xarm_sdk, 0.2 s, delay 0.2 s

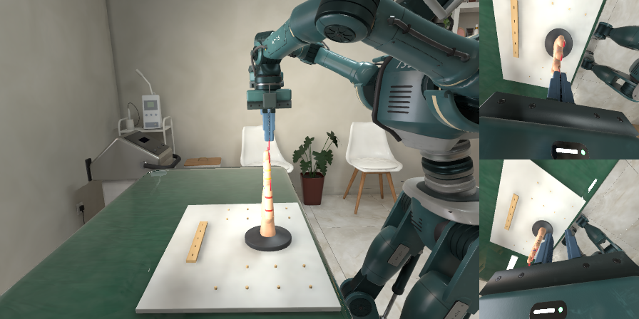R 432 -182 372, 0 0 -100, -71 -71 0, 24. L 438 17 321, 0 0 -100, -100 -3 0, 1. Base. Camera 477 810 452, 5 -97 -24, -100 -4 -4
right.set_servo_cartesian([432.2, -182.3, 372.1, -179.9, 0.0, -45.1])
right.set_gripper_position(183)
left.set_servo_cartesian([438.0, 16.6, 320.7, -179.9, 0.1, -88.4])
left.set_gripper_position(8)
base.move(0.0, 0.0, 0.0)

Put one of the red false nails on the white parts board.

right.set_servo_cartesian([434.7, -152.9, 366.3, -179.7, 0.1, -58.6])
left.set_servo_cartesian([425.2, 65.0, 310.8, -185.5, 0.0, -88.3])
left.set_gripper_position(0)
base.move(-0.2, -0.1, 0.0)
